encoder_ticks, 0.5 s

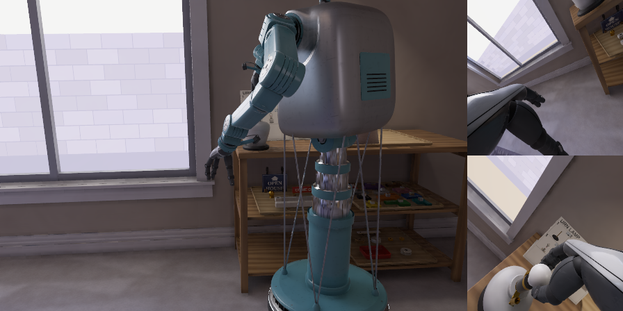R joints 93 17 -95 104 54 -104 118, 494 -74 983, 0 0 -100, 83 -56 0, 34, tips 13 21 124, 24 70 125, 6 69 125. L joints -57 37 12 123 12 -25 27, 191 375 739, 0 0 -100, -100 0 0, 96, tips 15 12 123, 21 -106 124, 4 -106 125. Torso joints 325. Base. Camera -783 1109 1097, 76 -62 -22, -63 -77 -2
3108,2245,968,3231,2657,866,3392,34,13,21,124,24,70,125,6,69,125,1396,2470,2182,3451,2188,1758,2360,96,15,12,123,21,-106,124,4,-106,125,325,0,0,2048

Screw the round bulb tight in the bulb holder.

3167,2190,910,3167,2762,846,3543,17,23,40,120,22,59,123,6,62,123,1391,2471,2187,3458,2190,1756,2361,96,15,12,123,21,-106,124,4,-106,125,322,0,0,2048
